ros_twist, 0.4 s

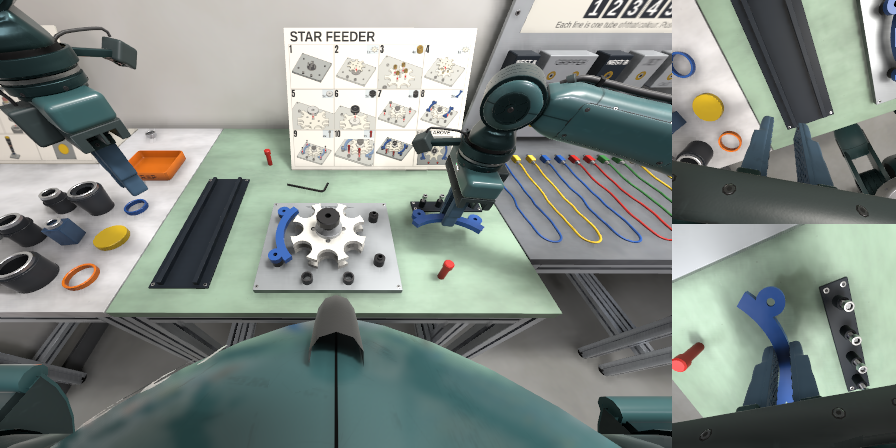R 412 -209 49, 2 1 -100, 99 -14 1, 13. L 373 290 161, -1 -1 -100, -57 -82 1, 22. Base. Head 0 49. Camera 107 0 371, 66 0 -75, 0 -100 0

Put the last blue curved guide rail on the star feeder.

right_twist: {linear: {x: -0.025, y: 0.125, z: 0.038}, angular: {x: 0.03, y: 0.01, z: -1.33}}
right_gripper: {position: 0.007}
left_twist: {linear: {x: 0.000, y: 0.000, z: 0.000}, angular: {x: 0.00, y: 0.00, z: 0.00}}
left_gripper: {position: 0.022}
cmd_vel: {linear: {x: 0.000, y: 0.000}, angular: {z: 0.000}}
head: {pan: 0.00, tilt: 0.00}
